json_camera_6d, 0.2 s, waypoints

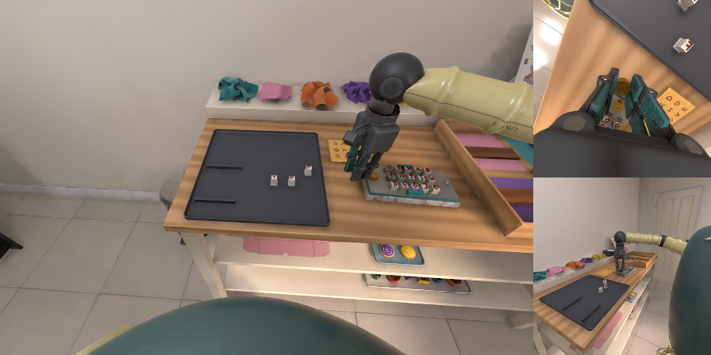R 232 -21 594, 0 68 73, -24 -71 66, 22. Camera 1351, 0 -68 -73
{"arm": {"position": [0.232, -0.021, 0.594], "rotation": [-0.971, 0.174, -0.164, -0.238, -0.711, 0.661], "gripper": 0.022}}

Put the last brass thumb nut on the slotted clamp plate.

{"arm": {"position": [0.279, -0.022, 0.594], "rotation": [-0.836, 0.405, -0.371, -0.549, -0.610, 0.571], "gripper": 0.010}}
